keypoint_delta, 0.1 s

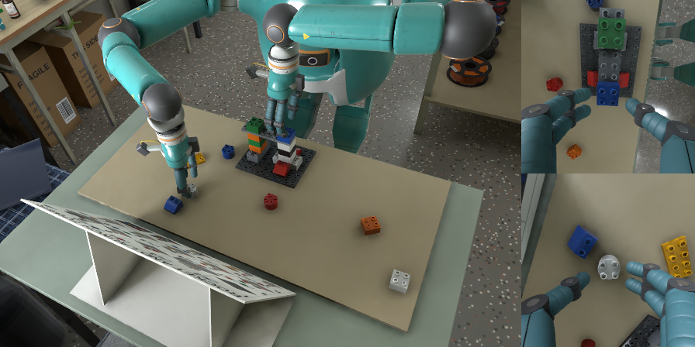R -226 731 634, 0 100 0, -6 0 100, 43, tips 0 -31 145, 12 30 146, -12 29 146. L 3 637 714, -1 100 0, 48 1 88, 41, tips 0 30 145, 12 -29 146, -12 -29 146. Base. Camera 784, -6 75 66, 100 8 0

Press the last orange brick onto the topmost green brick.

R500500500500500496500500505t500500500i500500500m500499500 L500500500497501496501501504t500500500i500499500m500500500 B500500500
